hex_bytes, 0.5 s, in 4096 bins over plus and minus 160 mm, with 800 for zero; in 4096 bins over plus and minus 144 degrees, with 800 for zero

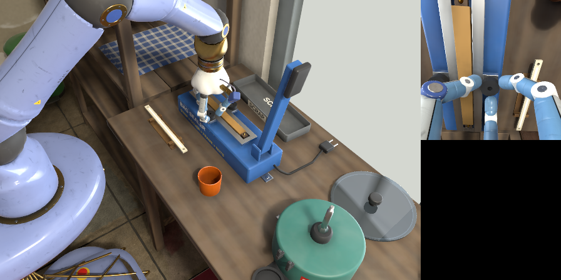R -1 671 731, -1 100 1, -99 -1 -14, 27, tips 0 -23 146, 18 10 145, -19 11 145. Base. Camera 1562, 0 73 69, 100 0 0

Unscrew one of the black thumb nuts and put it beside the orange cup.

7F97FE7FF7FE802B90C4D8007E980C81C80E80C7F180780C800800800
